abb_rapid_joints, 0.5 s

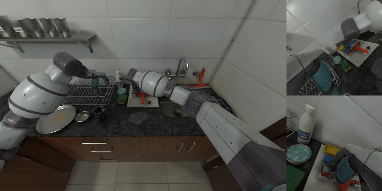R joints 87 11 -75 69 31 -78 72, 889 65 76, 0 -1 -100, 97 -23 0, 19, tips 22 39 153, 33 79 154, 9 78 155. L joints 58 49 -24 116 52 -88 23, 689 275 244, 0 0 -100, -97 26 0, 87, tips 22 -5 153, 30 -111 155, 6 -112 154. Torso joints 508. Base. Head 0 42. Camera 180 1 645, 74 0 -67, 0 -100 0
T_ROB_R: MoveAbsJ [86.5,11.2,-75.1,69.3,30.8,-78.4,71.6], vmax, fine, tool0;
T_ROB_R: g_MoveTo 18.8;
T_ROB_R: Set_thumb [22.2,39.1,153.0];
T_ROB_R: Set_index [33.2,78.6,154.2];
T_ROB_R: Set_middle [9.0,77.9,154.7];
T_ROB_L: MoveAbsJ [58.3,48.7,-24.5,116.3,52.3,-88.1,23.3], vmax, fine, tool0;
T_ROB_L: g_MoveTo 86.8;
T_ROB_L: Set_thumb [21.5,-4.6,153.4];
T_ROB_L: Set_index [29.6,-111.4,154.9];
T_ROB_L: Set_middle [6.0,-112.0,154.4];
Set_torso [507.8];
Set_base [0.0,0.0,0.0];
Set_head [-0.1,42.1];

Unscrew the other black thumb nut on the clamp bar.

T_ROB_R: MoveAbsJ [88.2,17.8,-76.4,68.6,57.0,-54.0,20.9], vmax, fine, tool0;
T_ROB_R: g_MoveTo 2.9;
T_ROB_R: Set_thumb [22.3,52.2,149.0];
T_ROB_R: Set_index [32.3,72.6,152.2];
T_ROB_R: Set_middle [8.2,69.9,151.7];
T_ROB_L: g_MoveTo 87.0;
T_ROB_L: Set_thumb [22.2,-3.7,153.4];
T_ROB_L: Set_index [29.5,-111.2,154.9];
T_ROB_L: Set_middle [6.0,-111.3,154.4];
